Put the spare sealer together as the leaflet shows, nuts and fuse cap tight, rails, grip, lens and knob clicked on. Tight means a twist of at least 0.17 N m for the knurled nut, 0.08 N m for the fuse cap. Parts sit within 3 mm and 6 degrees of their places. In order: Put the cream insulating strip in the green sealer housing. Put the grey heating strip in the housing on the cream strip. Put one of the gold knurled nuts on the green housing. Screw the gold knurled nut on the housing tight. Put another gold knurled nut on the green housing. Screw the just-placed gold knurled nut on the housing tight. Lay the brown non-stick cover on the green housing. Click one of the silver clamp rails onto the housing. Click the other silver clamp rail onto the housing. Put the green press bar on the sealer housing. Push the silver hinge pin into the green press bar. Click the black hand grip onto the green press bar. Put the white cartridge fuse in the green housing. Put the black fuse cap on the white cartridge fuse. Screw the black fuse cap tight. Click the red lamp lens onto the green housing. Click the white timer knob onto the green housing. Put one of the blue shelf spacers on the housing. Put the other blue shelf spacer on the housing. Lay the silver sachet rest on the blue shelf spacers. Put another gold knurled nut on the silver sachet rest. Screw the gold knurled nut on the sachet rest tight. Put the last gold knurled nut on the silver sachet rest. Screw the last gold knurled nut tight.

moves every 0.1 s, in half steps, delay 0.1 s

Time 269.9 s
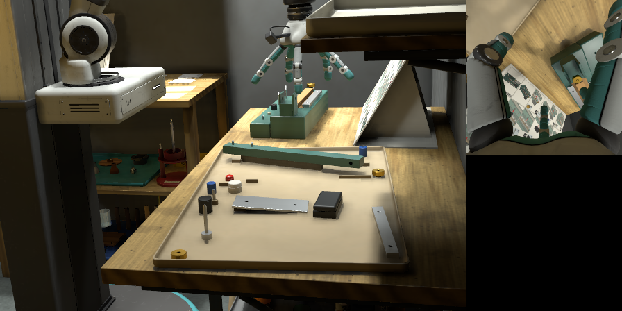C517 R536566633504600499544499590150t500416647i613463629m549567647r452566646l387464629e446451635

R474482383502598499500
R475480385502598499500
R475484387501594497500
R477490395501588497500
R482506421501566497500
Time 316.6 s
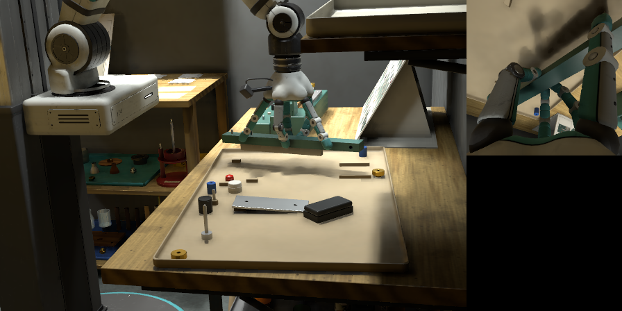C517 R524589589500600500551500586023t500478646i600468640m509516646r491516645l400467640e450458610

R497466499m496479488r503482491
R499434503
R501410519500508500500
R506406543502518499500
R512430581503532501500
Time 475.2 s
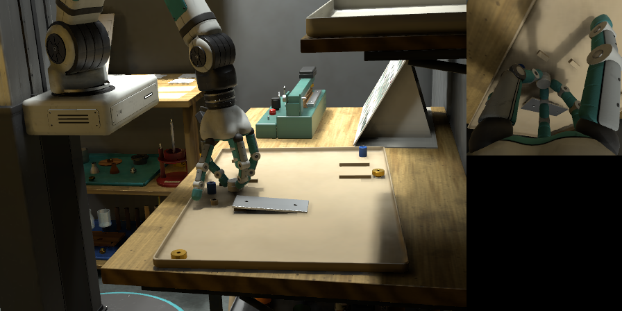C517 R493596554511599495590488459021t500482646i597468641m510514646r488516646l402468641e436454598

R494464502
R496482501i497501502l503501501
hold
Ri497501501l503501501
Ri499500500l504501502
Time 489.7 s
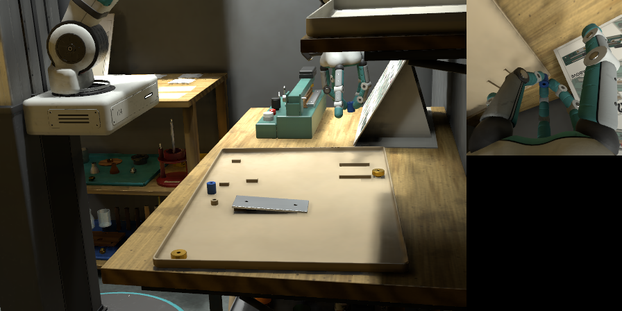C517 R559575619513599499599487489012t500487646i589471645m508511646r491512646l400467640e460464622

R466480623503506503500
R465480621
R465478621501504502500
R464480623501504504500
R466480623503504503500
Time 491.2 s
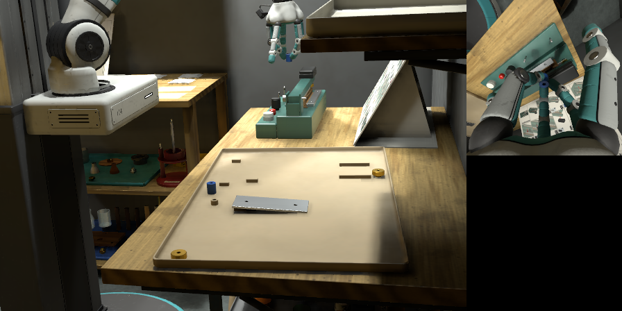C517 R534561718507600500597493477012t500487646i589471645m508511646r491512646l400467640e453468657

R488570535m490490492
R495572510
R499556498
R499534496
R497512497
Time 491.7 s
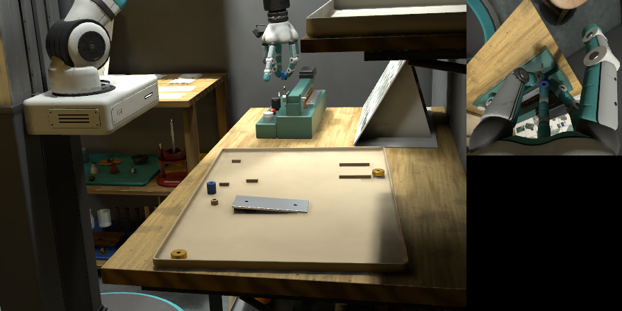C517 R532578727506600499597494476012t500487646i589471645m508511646r491512646l400467640e457476665

hold
hold
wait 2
Rr510490492
hold
hold
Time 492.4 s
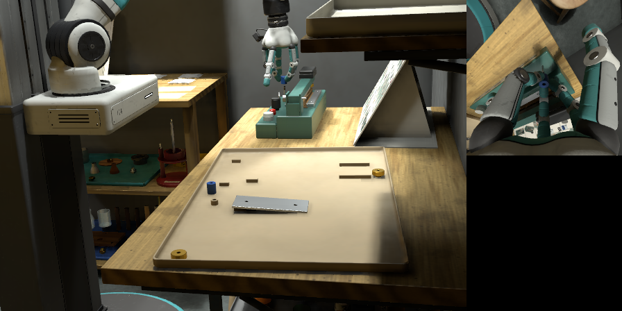C517 R532579727507600500597494476012t500487646i589471645m508511646r491512646l400467640e457476665

hold
R497504499
R497510499499500498500
R497512499
R497510499
R497506499
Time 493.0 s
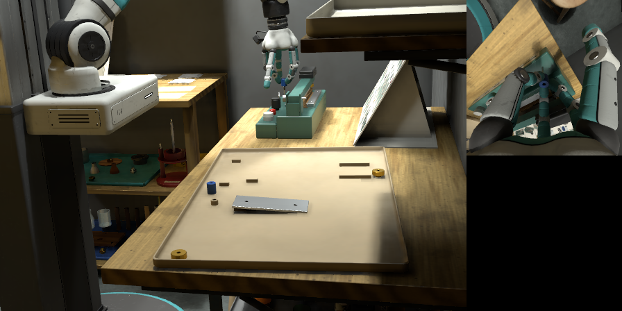C517 R532581727507600499597493476012t500487646i589471645m508511646r491512646l400467640e457476666

hold
hold
hold
R497514499
R497530499
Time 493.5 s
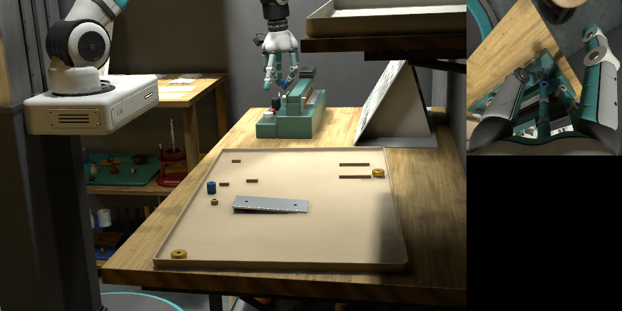C517 R532582727507600499597493476012t500487646i589471645m508511646r491512646l400467640e458477666

R497534499
R497532499
R497516499
R497504499
hold
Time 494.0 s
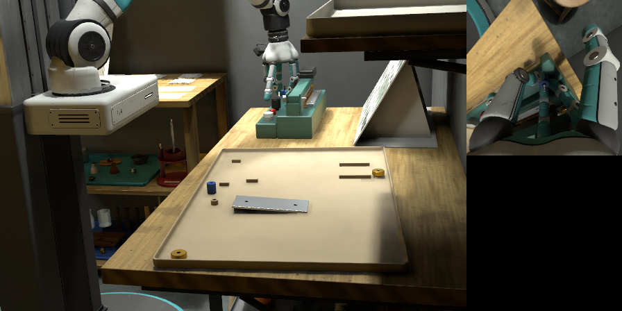C517 R532590727507600499597493476012t500487646i589471645m508511646r491512646l400467640e459480667

hold
Rt500507496m495494496r506495496
Rt500499500m500499500r500499500
Rm500501500r500501500
Rm500501500
Rt500500499m500501499r500501499
Rt500499499m501501499r500501499
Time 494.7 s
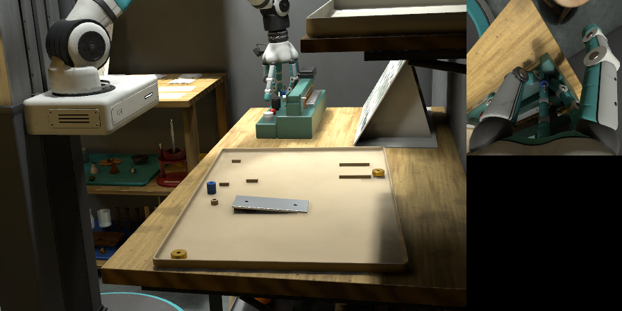C517 R532590727507600499597493476015t500485646i589471645m509513647r490513647l400467640e459480667

Rt500497499m502502499r498502499
Rt500497500m502503500r498503500
Ri502500499m501502500r499502500l499500499
Rt500498501i512496493m501501501r500500501l493498495
Ri515495491l490497492
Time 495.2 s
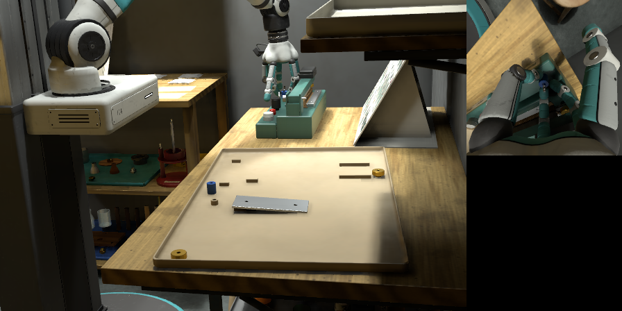C517 R532590727507600499597493476021t500482646i590471645m511515646r488516646l400468640e459480667

Ri518494488
Ri513496490l493498494
Ri509497493r500501500l495498496
hold
R499486498i503499497
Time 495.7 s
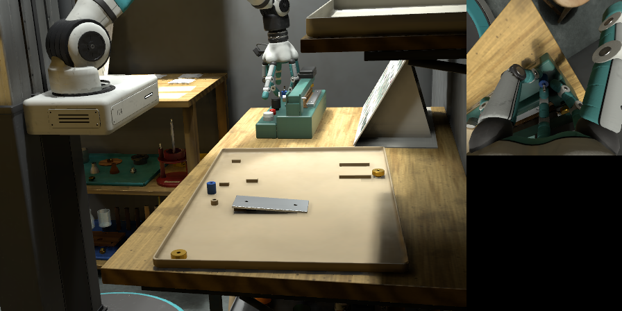C517 R532590727507600499597493476022t500481646i611464631m511515647r488515647l388464630e459480667

R499468498l499500499
R497454499
R497452499l498499498
R497462499
hold
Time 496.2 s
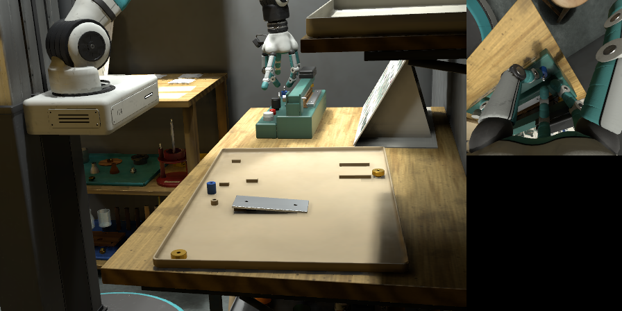C517 R532580727508600499597493476022t500481646i613463629m511515647r488516647l389464631e457476665

Rl499500499
hold
hold
R492476479500504500500t500496501m502503500r498502500l498500498
R485458456498510501500
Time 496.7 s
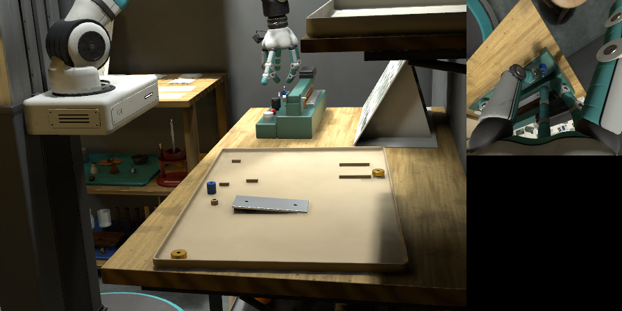C517 R532580727507600499597493476023t500481646i613463629m511515647r488516647l389464631e457476665

R477466419500516500500t500496500l497499497
R467488388500522500500
R464496373498526501500
R463500371498528501500
R462502369498528501500
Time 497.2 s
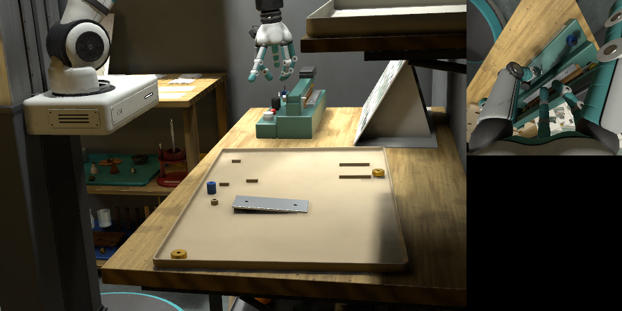C517 R524574700507600497590493458030t500477646i613463629m513518647r486518647l388464630e446460648

R462502369496526501500
R462502369496526501500
R463502371498526501500
R462502369498526501500
R462502369496526500500
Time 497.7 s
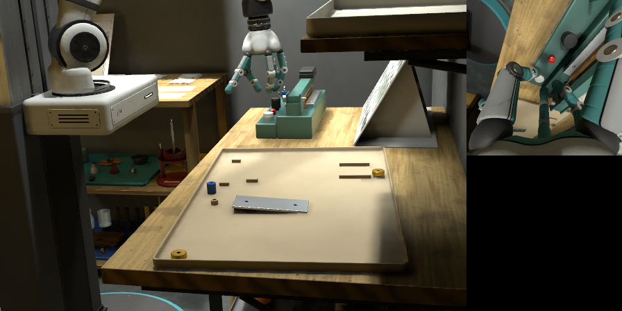C517 R513575665505600495577493437030t500477646i613463629m513518647r486518647l388464630e434451633

R463502371496526500500
R463502371497528499500
R462502369497528499500
R462502369496526500500
R465502370496526500500
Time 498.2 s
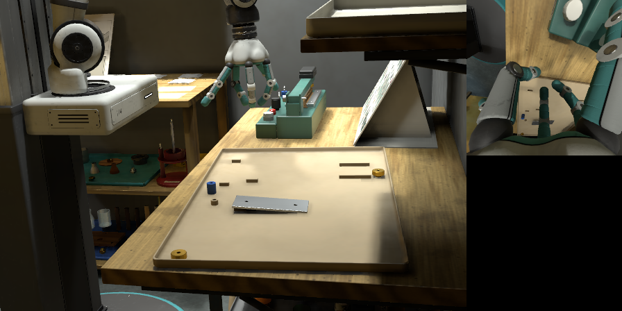C517 R503577629504600493558491419030t500477646i613463629m513518647r486518647l388464630e422448623

R467502369496526500500
R464502368496526500500
R464502368496526500500
R464502368496526500500
R464504368496526500500
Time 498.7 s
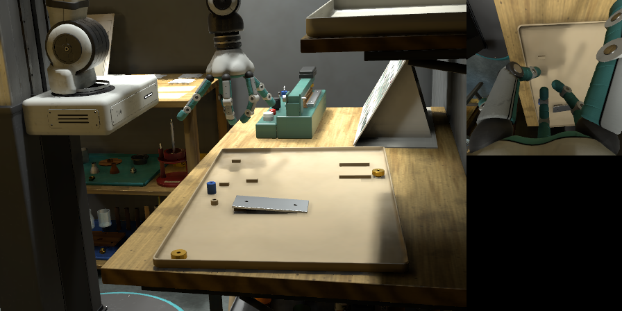C517 R492578594503599490537490407030t500477646i613463629m513518647r486518647l388464630e417447619

R464504368496526500500
R466506367495526498500
R468520377495524498500
R472536395496522500500
R484550431497514499500
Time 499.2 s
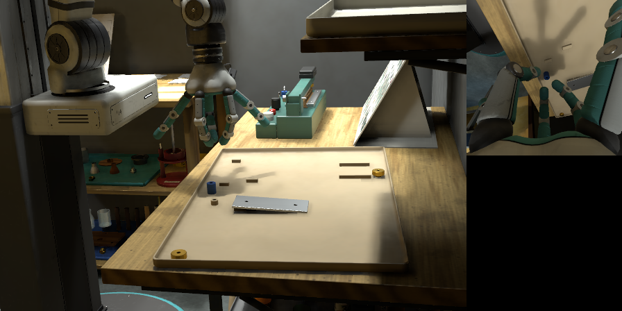C517 R482582560502599488513488402030t500477646i613463629m513518647r486518647l388464630e423449609

R494552468
R498534490
hold
R500498500498500501500
hold
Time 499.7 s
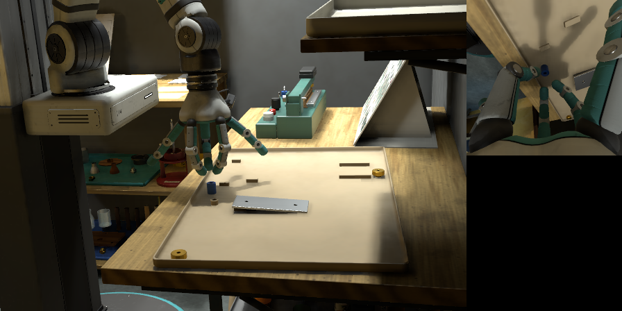C517 R481590554502599487509487401030t500477646i613463629m513518647r486518647l388464630e429451604

hold
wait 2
R498500501
R498502501
hold
hold
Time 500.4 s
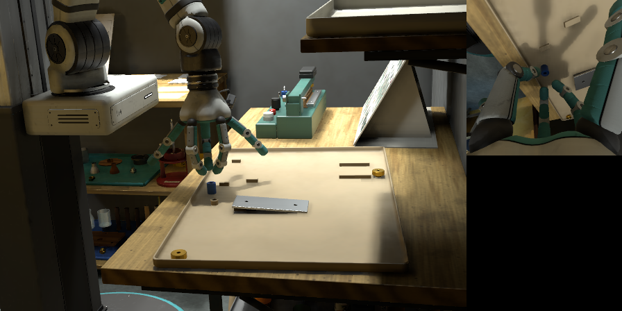C517 R481590554501599486509486401030t500477646i613463629m513518647r486518647l388464630e429451604

hold
R501512497
R502526495
R500528496
R499522496
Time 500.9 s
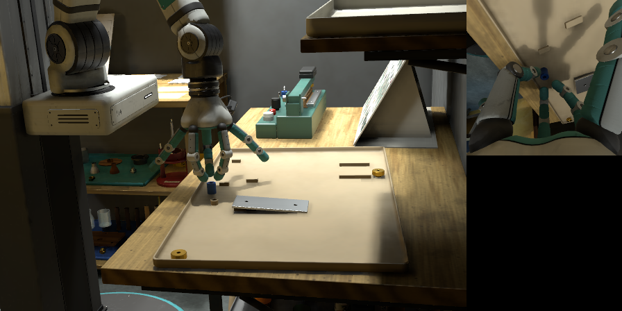C517 R481595553501599487509487401030t500477646i613463629m513518647r486518647l388464630e432452601

R499518496
R499518498
R499510498
hold
hold
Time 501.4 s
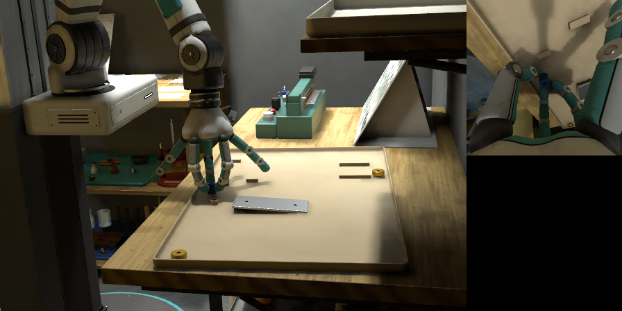C517 R481599553501599486509486401030t500477646i613463629m513518647r486518647l388464630e435454599

hold
Rt500503500m498497500r503497500l499500499
Rt500505500m497495500r503496500
Rm497495500r504496500
Rt500505500m496495499r504495499
Rt500505500m496495499r504495499
Rt500505500m496496500r503495500l498499498
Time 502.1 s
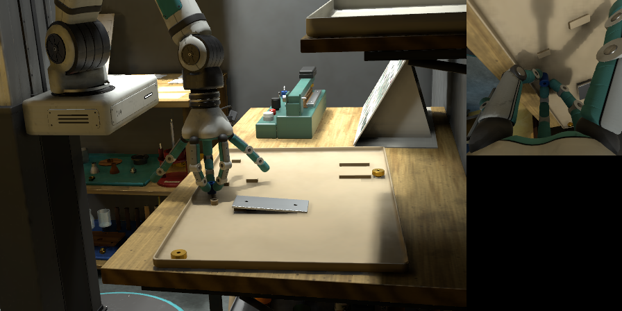C517 R481599553501599486509486401017t500482647i613463629m510513647r491513647l389464631e435454599

Rt500500499m498498500r500499500
Rt500506497i498501502m497496497r503496497l499499499
Rt500512493i496501504m494491493r506491493l503501502
Rt500517490i494502505m492489491r509488491l506502505
Rt500515491i494502505r508489492l506502505
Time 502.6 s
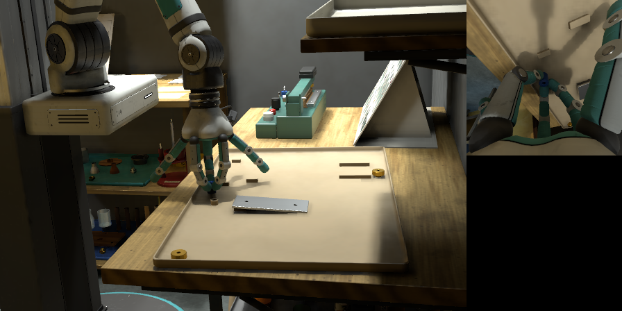C517 R481599553501599486509486401012t500485646i611464631m508510646r492511646l390464632e435454599

Rt500516491i494502505l506502505
Rt500515491i494502505l506502505
Ri494502504l506502504
Ri494502504l506502504
R498492501i494502504l506502504
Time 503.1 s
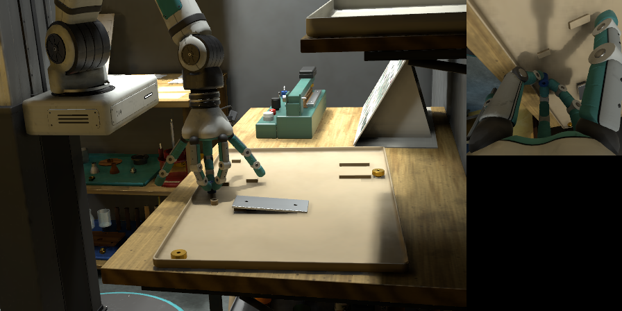C517 R481599553501599486509486401011t500485646i601467638m508510646r492511646l399467639e435454599

R499480503i493502504l506502504
R500466504
R498456507i494502504
R498464505i494502503m492490493
R497482503
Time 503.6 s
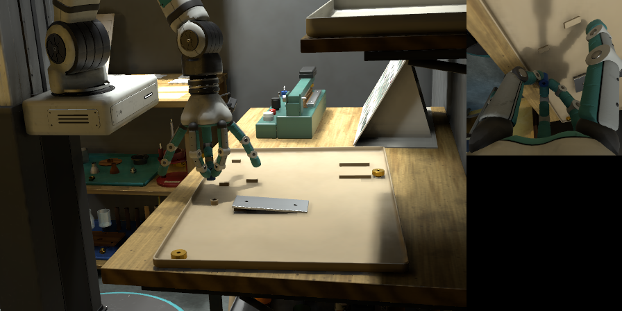C517 R481590554501599486509486401011t500485646i592470644m508510646r492511646l406469643e429451604

Ri498501501
Ri499500500
hold
R503496514500498500500
R511494539500492500500
R519490572501484502500
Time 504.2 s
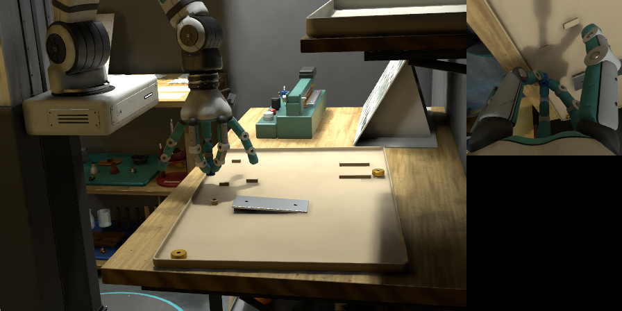C517 R482590555501599486510486401011t500485646i589471645m508510646r492511646l406469643e429451605

R528486601503476503500
R533486618503472503500
R534484622503470503500
R533484624505470502500
R533484624505470502500
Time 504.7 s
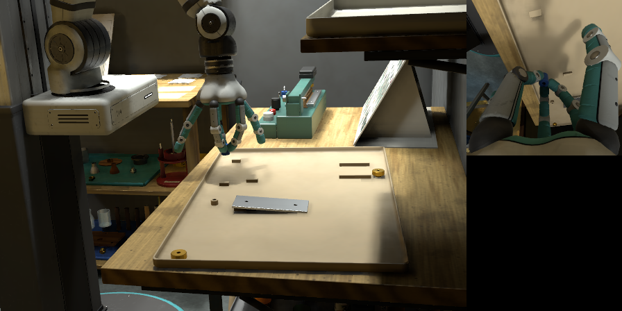C517 R491586585501599488534488407011t500485646i589471645m508510646r492511646l406469643e425448616

R535486624505472502500
R537484623505472502500
R535484624504470500500
R535484624506470500500
R535484624507470502500
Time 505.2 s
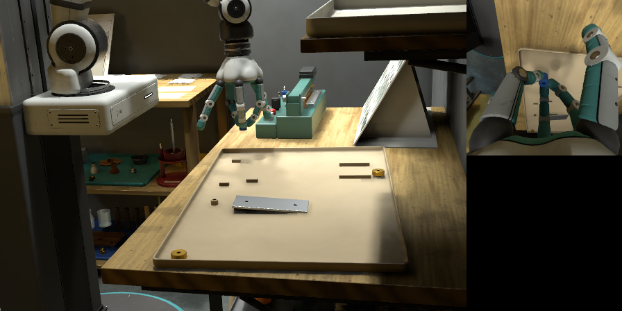C517 R501582619502600490558491419011t500485646i589471645m508510646r492511646l406469643e427449623

R535484624505470502500
R535484624504472500500
R535484624504472500500
R537484623505470502500
R537484623504470500500
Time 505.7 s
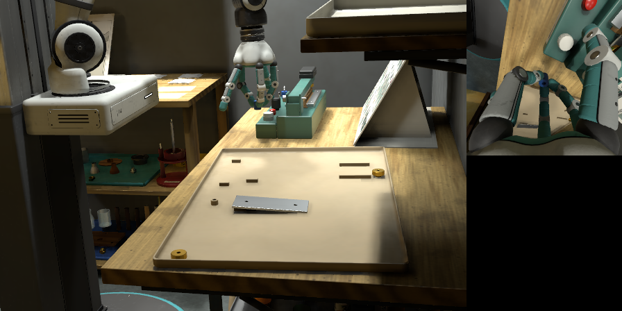C517 R510579650503600493576493436011t500485646i589471645m508510646r492511646l406469643e434451630

R535484624504470500500
R535484624504470500500
R534484622504472500500
R534484622504472500500
R531492613506474498500
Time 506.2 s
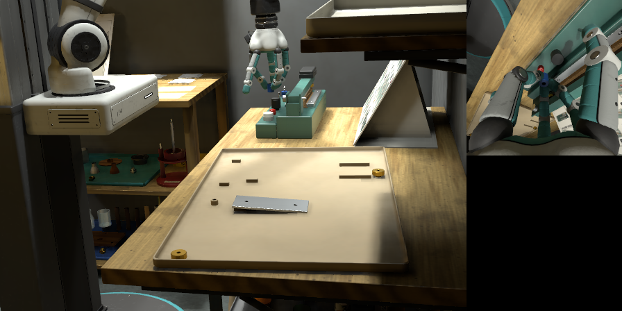C517 R522574687503600497592496462011t500485646i589471645m508510646r492511646l406469643e446459646

R525508593504478499500
R517520560502484499500
R508526525
R501518502
R497508497
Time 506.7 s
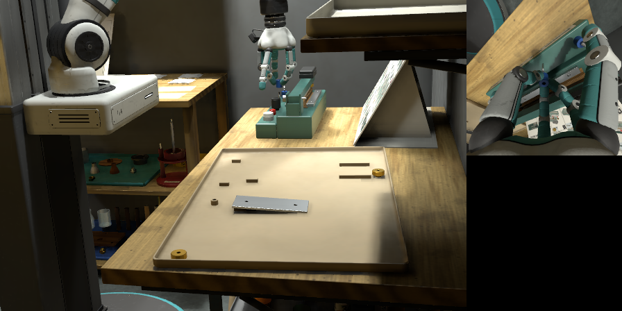C517 R527578705503600498597496476011t500485646i589471645m508510646r492511646l406469643e452466654

R497500499502500499500
hold
hold
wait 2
R497496497
hold
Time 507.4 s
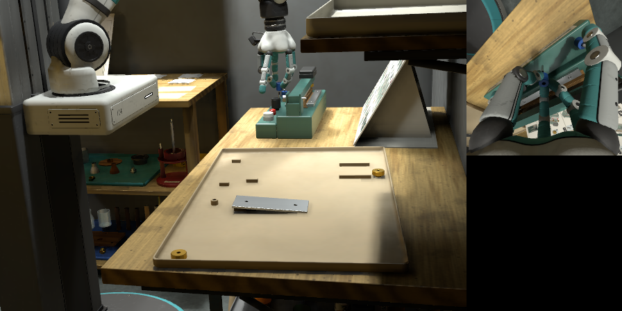C517 R527579705504600499597496476011t500485646i589471645m508510646r492511646l406469643e452466654

hold
hold
R497502499
R497508499498500501500
R497512499
R497510499
